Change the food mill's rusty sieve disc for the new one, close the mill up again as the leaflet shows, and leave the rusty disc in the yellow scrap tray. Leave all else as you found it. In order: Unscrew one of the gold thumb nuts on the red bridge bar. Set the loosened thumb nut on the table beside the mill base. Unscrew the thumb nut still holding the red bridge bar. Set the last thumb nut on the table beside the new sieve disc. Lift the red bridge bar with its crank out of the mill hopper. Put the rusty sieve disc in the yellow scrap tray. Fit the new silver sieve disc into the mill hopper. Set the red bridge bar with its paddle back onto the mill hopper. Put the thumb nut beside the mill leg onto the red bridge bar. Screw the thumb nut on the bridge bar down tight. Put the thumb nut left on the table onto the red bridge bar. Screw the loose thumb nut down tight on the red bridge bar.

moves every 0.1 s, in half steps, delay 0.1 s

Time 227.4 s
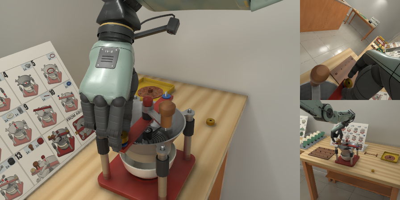C531 R485574346500600500482500402018t520530648i520583650m508552590r487548579e558497334

R500498500500484500500
hold
R500498500
hold
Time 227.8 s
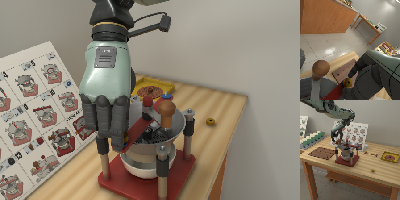C531 R485574346500600501492501400018t520530648i520583650m508552590r487548579e552487336

Ri500499500
Rt500503500i500495500
Rt500504500
R500500500500502500500i501494500
Rt500503500i501494500
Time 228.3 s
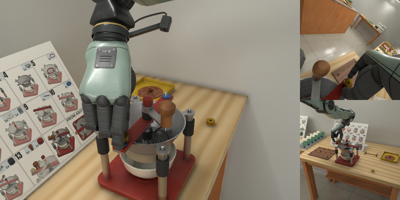C531 R485574346500600501492501400014t520533648i520579650m508552590r487548579e552487336

R500500500500504500500t500498500i501495500
R500500500500508500500t500501500i500498499
R500500500500516500500t500507499i500493498m500500498r500500499
R500500500500526500500t501513497i501488496m500500496r500500496
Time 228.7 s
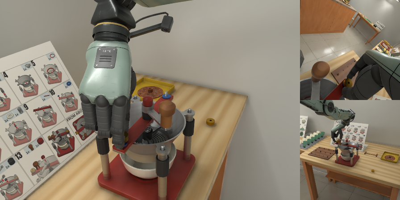C531 R485574346500600501488501401012t519532648i521576651m508552590r487548579e554491335

R500500500500534500500t501515496i502485495
R501500502501540502500m500500496r500500496
R501500502501548502500t502515496i503485495m500500496r500500497
R500500500498552501500m500500496r500500497
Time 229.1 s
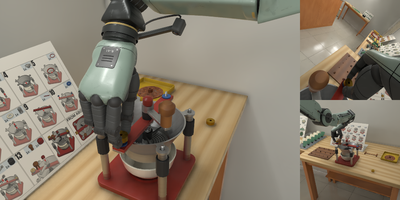C531 R485574346501600501464501407009t519535648i521575650m508552586r487549575e563505331

R500500500498558501500m500500496r500501497
R503500500500566500500
R503500500500572500500m500500496r500501497
R502500499501572502500
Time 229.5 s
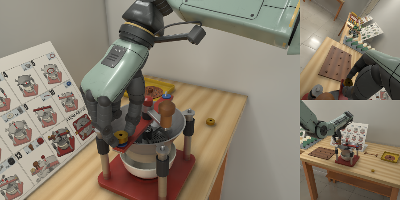C531 R485574346501600500426501432009t519535648i522575650m508553581r487549572e576519324

R502500499501572502500m500500497r500501497
R502500499500570500500m500501498
R500500500500566500500
R500500500503564500500m500501499r500501499
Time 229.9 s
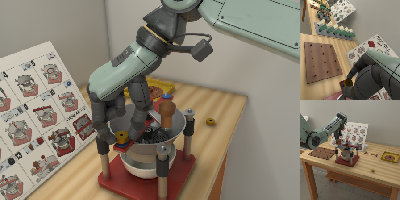C531 R485574346501600499402501481009t519535648i522575650m508553577r487550568e588528315

R502500499503562500500
R502500499502560499500
R500500500502560499500
R500500500502560499500
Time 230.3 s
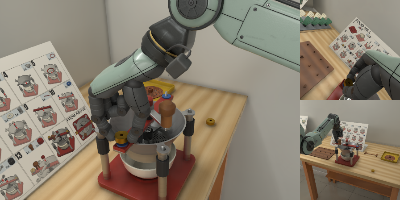C531 R485574346501600499404501529010t519535648i522575650m508554576r487551567e593532307

R502500499502560499500
R502500499502560499500
R502500499502562499500
R500502497502564499500
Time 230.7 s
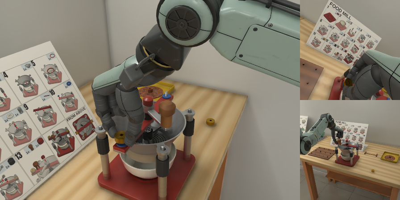C531 R485574346500600499428501569010t519535648i522575650m508554576r487551567e591532303

R500502497502566496500
R502500499502570496500
R500502497500572497500t504514497i501485496
R500502497500574497500
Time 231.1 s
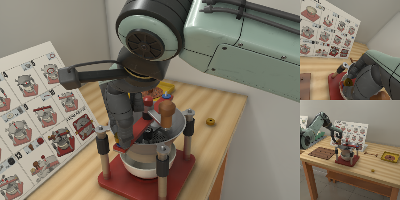C531 R485574346499600499471501596010t519535648i522575650m508554576r487551567e582528301

R500500497500574497500
R499502498500574497500
R499502498499570496500
R499502498499560496500
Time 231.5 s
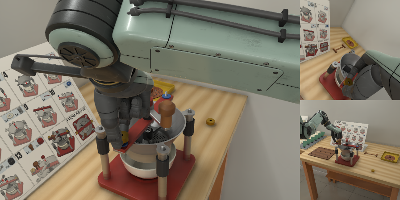C531 R485574346498600500527501596009t521536649i521575650m508554576r487551567e567518301

R499502498499546496500t501513496
R499502498497524497500
hold
R502502499499500498500
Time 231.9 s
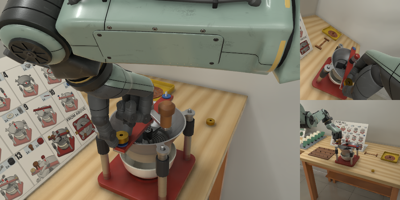C531 R485574346499600500558501581009t520536648i521575650m508554576r487551567e555507304

hold
hold
hold
hold
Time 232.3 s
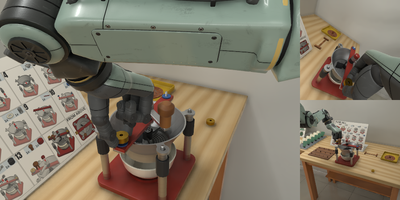C531 R485574346499600500558501581009t520536648i521575650m508554576r487551567e555507304

Rt501509498i502489497
Rt500502500i500497500
R500502497500496500500t500499500i500501500
R499500498500490500500
R500500500500474500500t500499500
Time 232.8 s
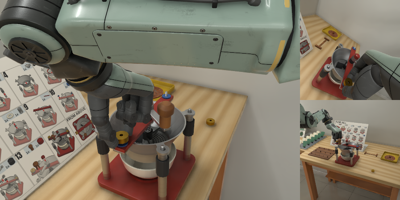C531 R485574346499600500556501583011t520535649i521577651m508554576r487551567e556508304

R500500500500458500500t500499500i500500499
R502500499500444500500t500496500i499503500
R500500500500432500500t500495500i499506499m500499505r500498504
R501500502500426500500t499497500i499506499r500497507
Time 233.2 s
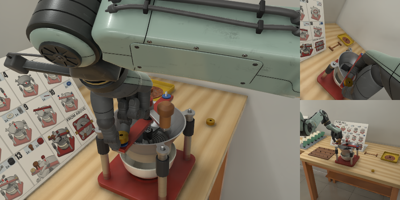C531 R485574346500600499524501597015t520532648i520580650m508554576r487551567e565517301

R501500502501424502500i500502500m500499509r500497508
R501500502501426502500r500499507
R502500499500428503500m500501505r500500505
R500500500500430503500m500500503
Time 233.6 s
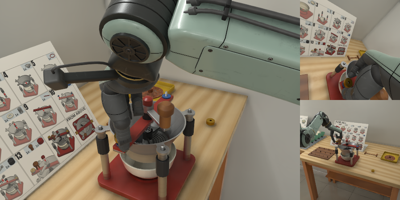C531 R485574346501600500467501594018t519530648i520583650m508552585r487548577e581527301

R500502500498434501500m500500503r500500502
R500502500498436501500
R500500503498438501500m500500502
R501500502498440501500
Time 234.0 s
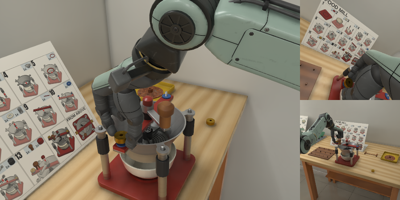C531 R486574346501600500425501566018t519530648i520583650m508552588r487548579e591532303

R500500500498440501500
R498500501498440501500
R498500501498440501500
R498500501498440501500
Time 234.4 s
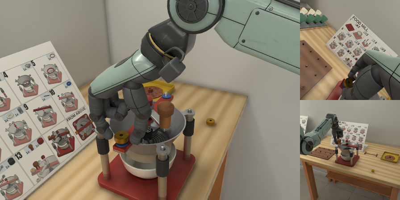C531 R486574346501600501403501525018t519530648i520583650m508552589r487548580e593532307

R498500501497438500500
R500502500497436500500
R501500502497434500500
R501500502499430498500
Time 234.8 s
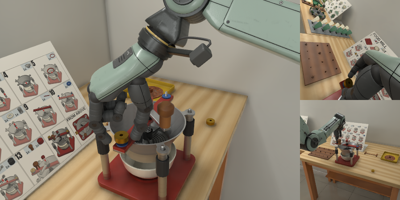C531 R485574346500600501403500477018t519530648i520583650m508552589r487548580e589529314

R498500501499428498500
R498500501499428498500
R500498500499428498500
R500498500497434497500
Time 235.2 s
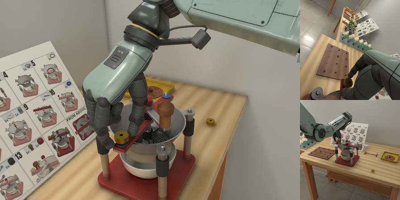C531 R485575346500600502429501429018t519530648i520583650m508552589r487548580e578520323

R500496500497444497500
R500496500499450498500
R500498500500452500500
R502498499499462498500
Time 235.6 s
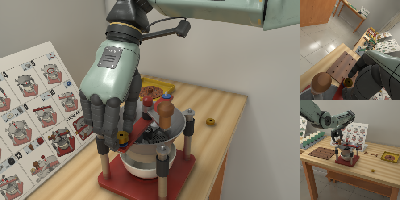C531 R485574347500600501466501406018t519530648i520583650m508552589r487548580e565506331

R500498500499472498500
R500500500500474500500
R500498500500478500500
R500498500502488499500
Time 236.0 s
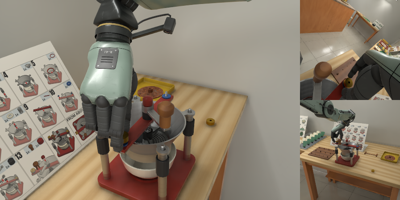C531 R485574346500600500488500401018t519530648i520583650m508552589r487548580e555493335

hold
R500498500500500500500
R500498500
Rt500501500i500497500
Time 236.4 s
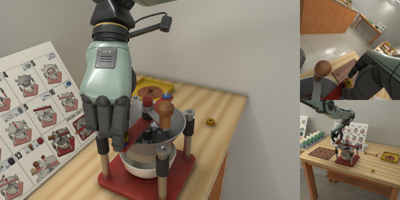C531 R485574346500600501492501400018t519530648i520583650m508552589r487548580e552488336

Rt500504500i500494500
Ri500494500
R500500500500502500500t500504500i501494500
Rt500504500
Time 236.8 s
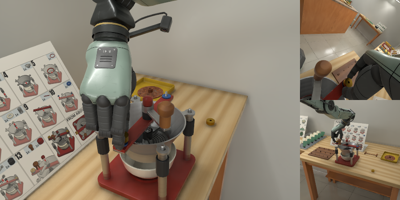C531 R485574346500600501491501400012t520533649i520578651m508552589r487548580e552488336

R501500502500506500500t500502500i501496499
R501500502500510500500t501507498i501490497m500500498r500501498
R500502500500518500500t501512496i502485495m500500496r500500496
R500500500500528500500t501514496i502484495
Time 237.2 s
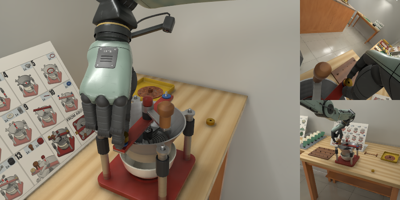C531 R485574346500600501485501401010t519535648i521576650m508552588r487549578e555492335

R503500500500534500500t502514496m500500496r500500497
R503500500500542500500i502485496m500500496r500500497
R501500502500548500500m500500496r500500497
R501500502500552500500t504514497m500500496r500500497
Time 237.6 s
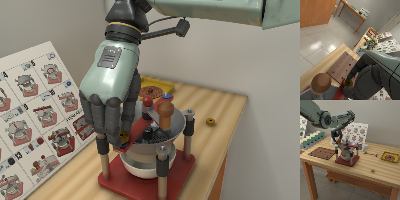C531 R485574346501600501457501410009t518536648i521575650m508552583r487549574e564506331

R501500502501560502500m500500496r500501497
R501500502501570502500
R502500499501574502500t504514496m500500497r500501497
R502500499500574500500
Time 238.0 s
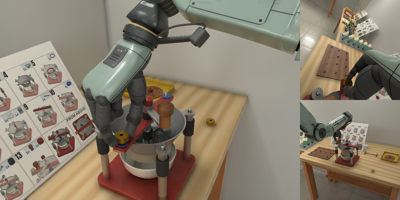C531 R485574346501600500420501440009t518536648i521575650m508552579r487549571e577519324

R500500500500572500500m500501498r500501498
R500502500501570502500
R502500499501566502500t505514496m500501499r500502499
R502500499501562502500
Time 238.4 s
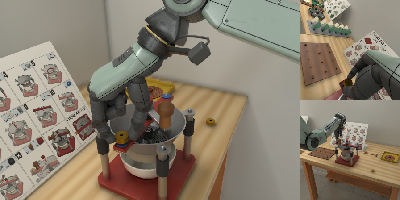C531 R485574346501600499400501491009t518536648i521575650m508553576r487551568e588528314

R500502500502562499500
R500500500502562499500
R500500497503560500500
R500502497502560499500
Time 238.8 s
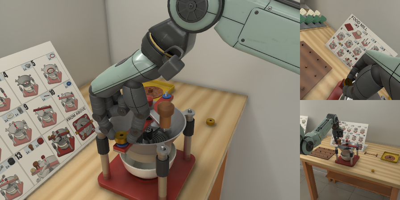C531 R486574346500600499407501537009t520536648i521575650m508554576r487552568e593532307

R500502497502560499500
R500500497502560499500
R500500497502562499500
R500502497502566499500
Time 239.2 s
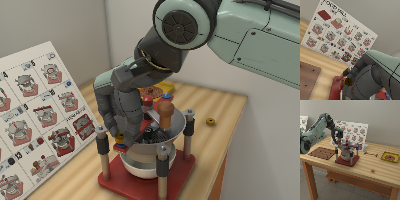C531 R486574346499600499434501575009t520536648i521575650m508554576r487552568e591532303

R500502497500568497500
R499500498500570497500
R499500498500574497500
R499500498500578497500
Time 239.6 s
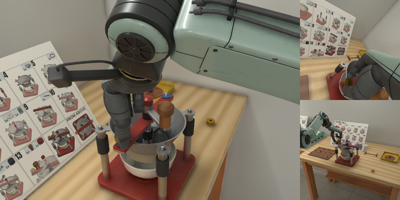C531 R486574346499600499481501598009t520536648i521575650m508554576r487552568e582528301

R499500498500578497500
R499500498500574497500
R499500498500568497500
R499500498499560496500
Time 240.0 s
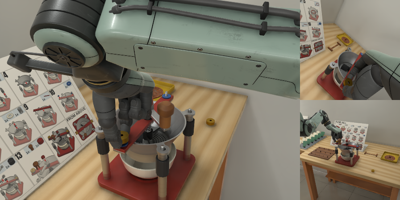C531 R485574346498600500538501592009t520536648i521575650m508554576r487552568e565517301

R499500498497552497500
R499500498499534498500
R499500498499514498500
hold
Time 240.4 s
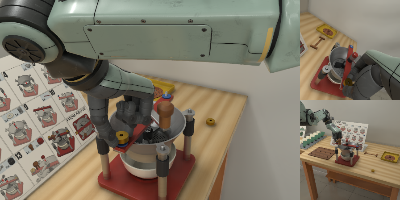C531 R485574346499600500566501576009t520536648i521575650m508554576r487552568e553505304

hold
Rt502509498i502490497
R499500498500498500500t500502500i500498500
R500500497500494500500t500499500i500501500
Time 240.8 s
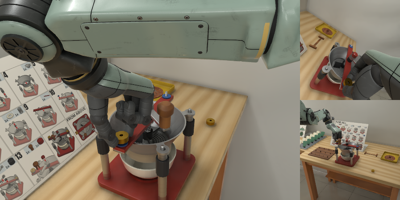C531 R485574346499600500566501575009t520536648i521576650m508554576r487552568e552504305

R499500498500490500500
R500502500500476500500t500499500
R500502500500460500500t500499500i500500499
R500500500500446500500t500496500i500502500
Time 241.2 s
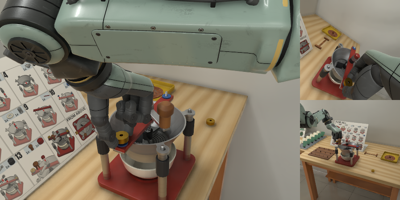C531 R485574346499600499554501584012t520535648i521578651m508554576r487552568e555508304

R500500500500438500500t500495500i499505499m500499505r500498504
R503500500500430500500m500499507r500499506
R501500502501424502500t500498500i500502499m500500507r500499506
R501500502501424502500m500500503r500499506
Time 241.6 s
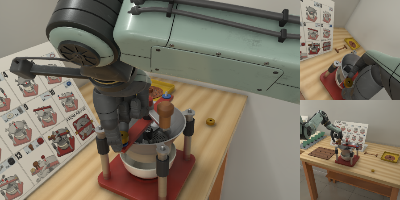C531 R485574346501600499507501600019t520530648i520583650m508553581r487550572e569520301

R503500500501424502500i500499500m500498505r500498505
R501500502500426503500m499498505r500498505
R501502502498430501500m499500505r500499503
R500502500498434501500
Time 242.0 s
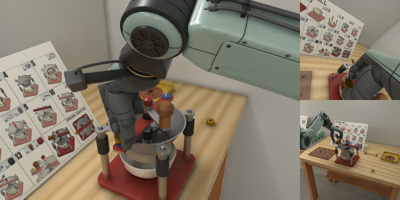C531 R486574346501600499451501587018t520530648i520583650m508551587r487548579e585529301

R500500500500436503500
R498500501500438503500m500501501
R500502500498440501500
R500500500498440501500
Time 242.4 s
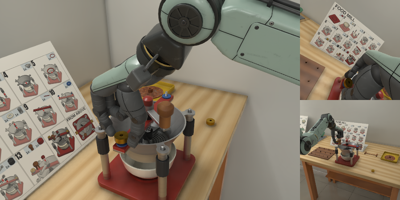C531 R486574346501600500416501554019t520530648i520583650m508552589r487548580e592532304

R498500501498440501500
R500502503497438500500
R501502502497438500500
R500500500498438501500
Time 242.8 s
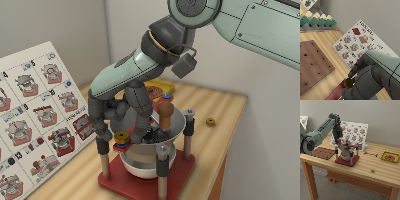C531 R486574346501600501400501510019t520530648i520583650m508552589r487548580e592531309

R500500500497436500500
R498500501499432498500
R498500501499428498500
R500500500497426500500
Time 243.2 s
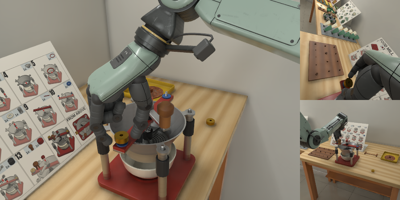C531 R485574346500600502408501460019t520530648i520583650m508552589r487548580e586527317

R501498502497428500500
R501498502499430498500
R500498500497436497500
R499496498497446497500
